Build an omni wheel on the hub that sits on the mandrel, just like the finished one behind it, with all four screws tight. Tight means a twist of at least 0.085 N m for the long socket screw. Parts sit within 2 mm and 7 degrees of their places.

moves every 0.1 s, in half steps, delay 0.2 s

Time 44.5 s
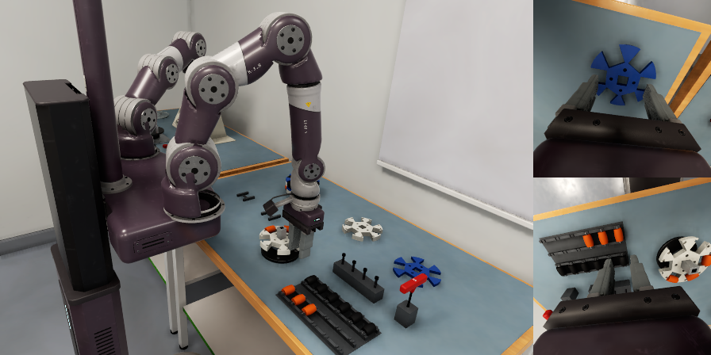C524 R528641439499600501442499581030e511517436 L442660570500600500443500582080e440534567

R519568432
R509566460e536562470 Le501500502
R504548484e515548487 Le502500503
R500528496e505530497
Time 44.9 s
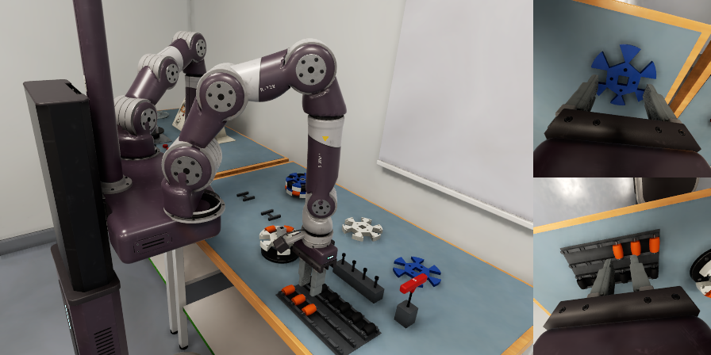C524 R533655425499600500442499582030e522529425 L442660570500600500443500582080e440533567

R497512499e502514499
Re500504500
hold
hold
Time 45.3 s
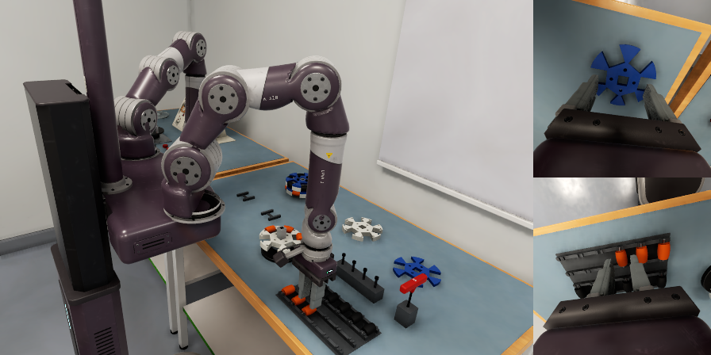C524 R533659424500600500442500582030e523533425 L442660570500600500443500582080e440533567

hold
hold
hold
R498498501
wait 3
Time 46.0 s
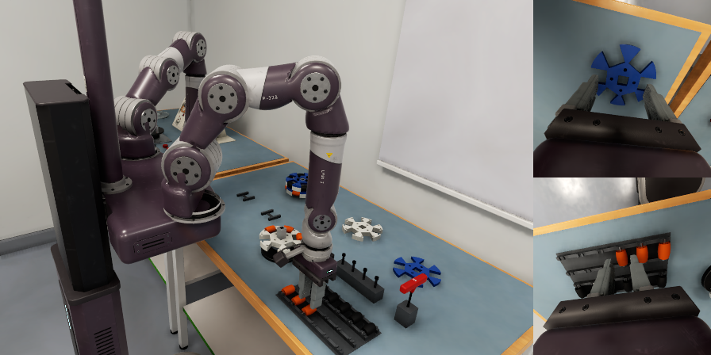C524 R533659424500600500442500582030e523533425 L442660570500600500443500582080e440534567

R499516498
R499532498e523532496
R499536498e526534497
R499528498e518526499
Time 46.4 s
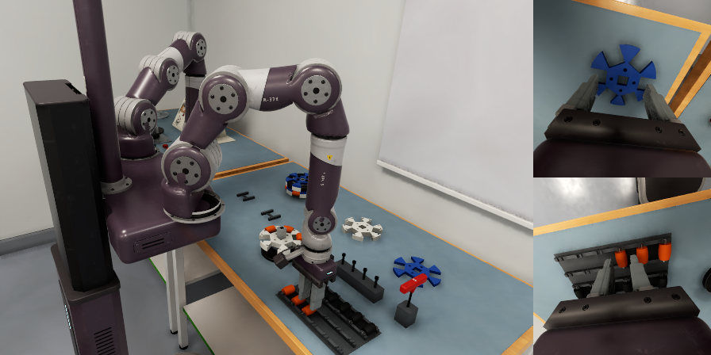C524 R533663424500600500442500582030e525536425 L442660570500600500443500582080e440533567

R497514499e508514498
Re502504499
hold
R497500499500500500470
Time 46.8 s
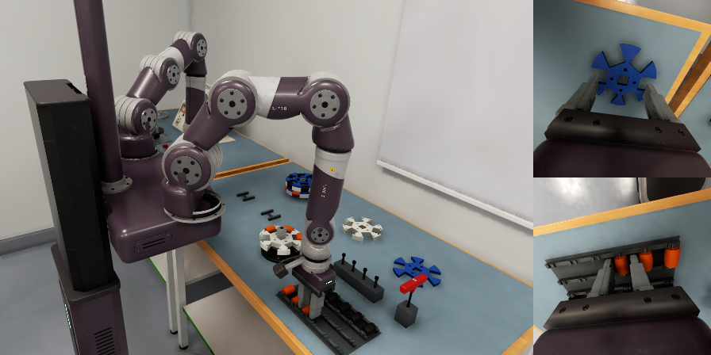C524 R533667424500600500442500582030e528540424 L442660570500600500443500582080e440533567

hold
R500498500
hold
hold
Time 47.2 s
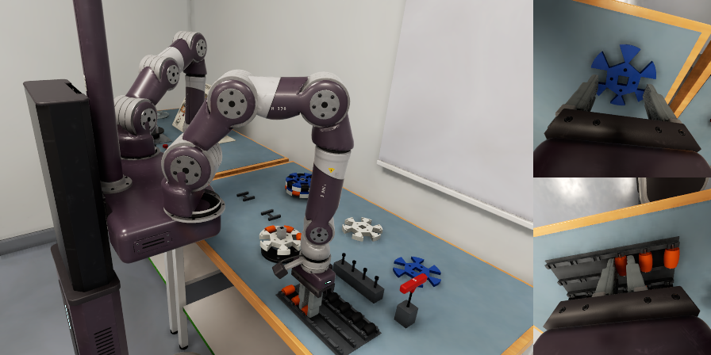C524 R533667424500600500442500582019e528540424 L442660570500600500443500582080e440534567

hold
R499480498
R497460499e491462500 Le499500498
R494446506500496500500e479448507
R488440519500490500500e462446517
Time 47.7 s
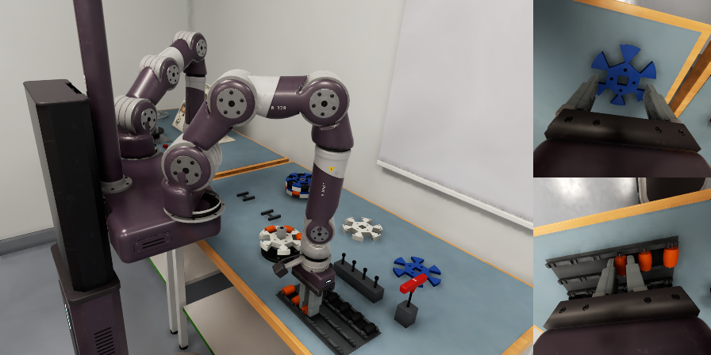C524 R533664424500600500442500582019e526536425 L442660570500600500443500582080e440534567

R477438545500478500500e440444541 Le501500502
R464440571501466502500e434448558
R457452591501456502500
R452466601501450502500
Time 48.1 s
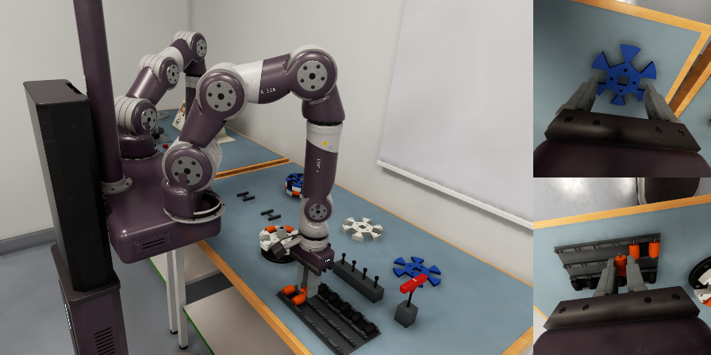C524 R530652431501600500433501574019e516524432 L442660570500600500443500582080e440533567

R449478605501446502500
R448486606501446502500
R448490606501446502500
R449494608501446502500
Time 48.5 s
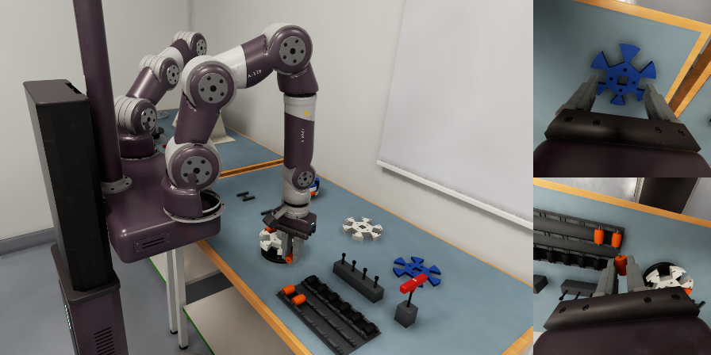C524 R520645452500600499411501545019e506519449 L442660570500600500443500582080e440534567

R449502608503446501500
R451512604503448501500
R460524583503458501500
R470532556503472501500
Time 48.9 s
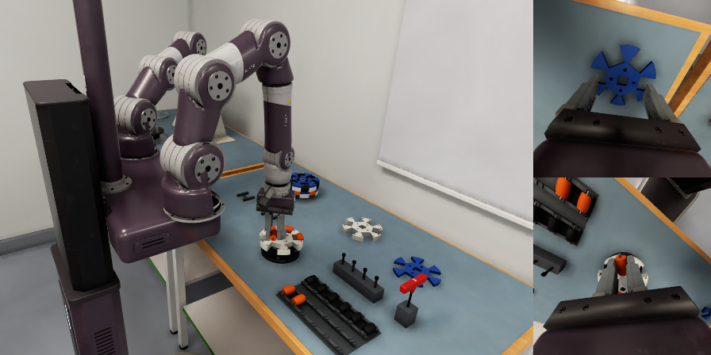C524 R509645475501600499400501508019e496521465 L442660570500600500443500582080e440534567

R484530528503486501500
R493524508
R497514499501498502500
hold
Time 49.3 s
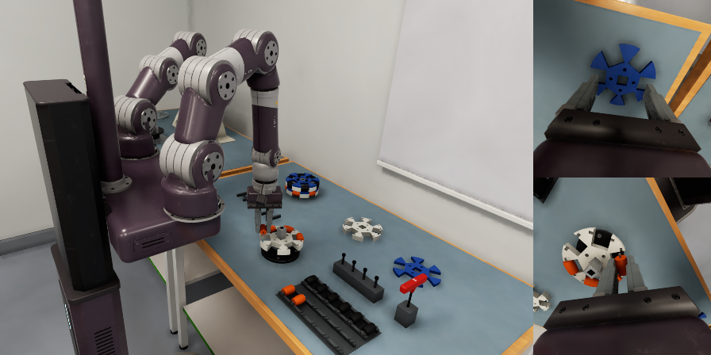C524 R504651486500600499401500490019e495527473 L442660570500600500443500582080e440533567

hold
hold
hold
hold
hold
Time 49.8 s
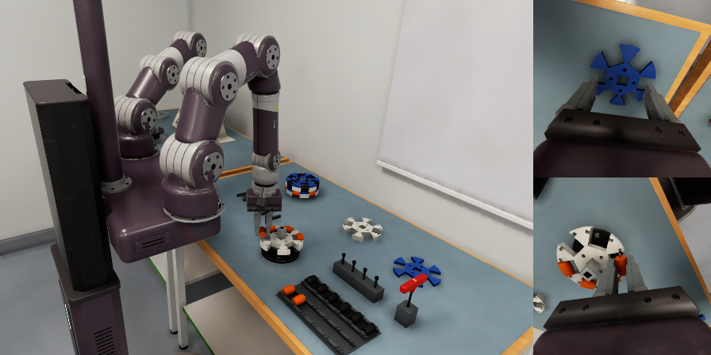C524 R504653486500600500401500489019e495527473 L442660570500600500443500582080e440534567

hold
R501498497
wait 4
R498502497500502500500
R498506497
R499508498502502499500
R501508497
R501510497
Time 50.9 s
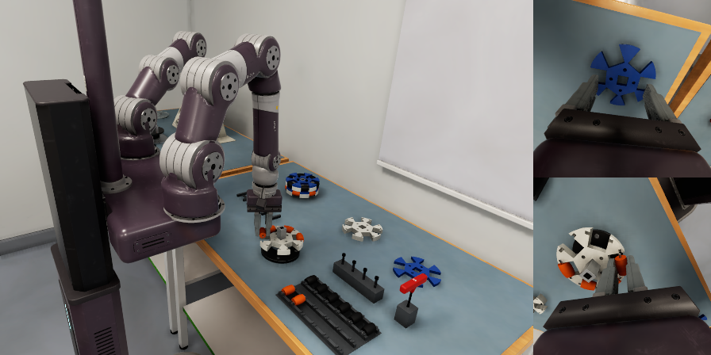C524 R504654486500600500400500490019e496528474 L442660570500600500443500582080e440534567

R499512498
R498508497
hold
hold
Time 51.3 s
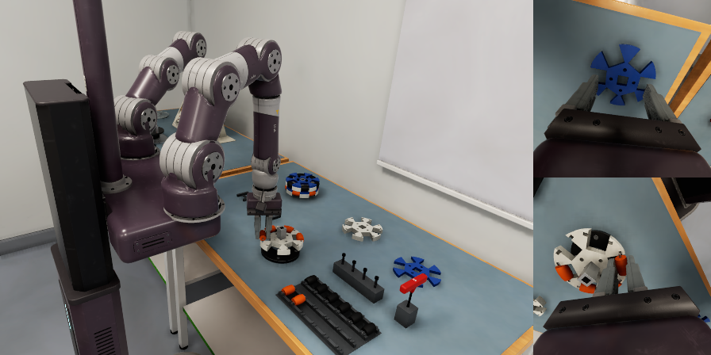C524 R504656486500600500400500491019e497530475 L442660570500600500443500582080e440534567

R499506498
R499512498
R502510499
R501504497500500500510
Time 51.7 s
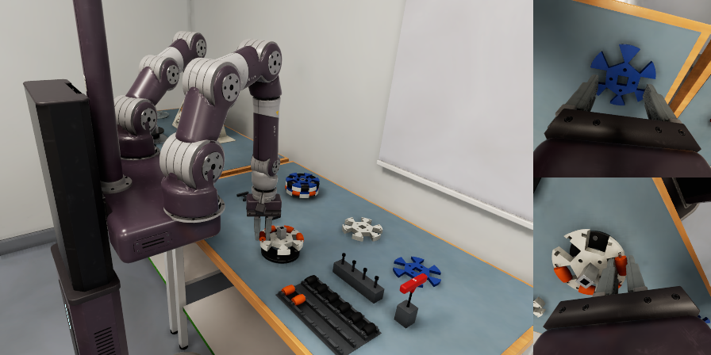C524 R504657486500600500400500491019e497532476 L442660570500600500443500582080e440534567

R498500497500500500504
R498494497
R501474497
R503454494500504500507
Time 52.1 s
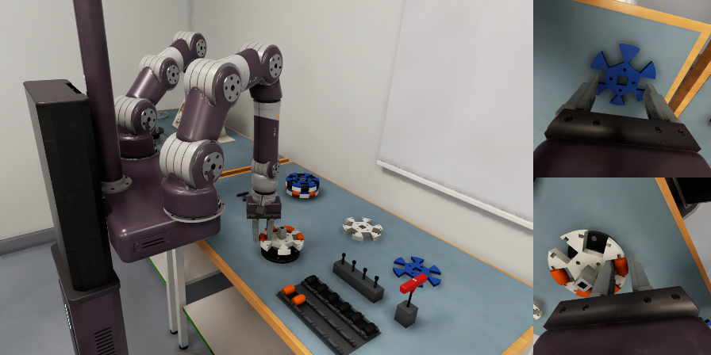C524 R504658486500600500400500491023e497532476 L442660570500600500443500582080e440534567

R510458473500514500500
R521472444500530500500
R536488410500548500500
R548496387500562500500e537496415 Le501500502
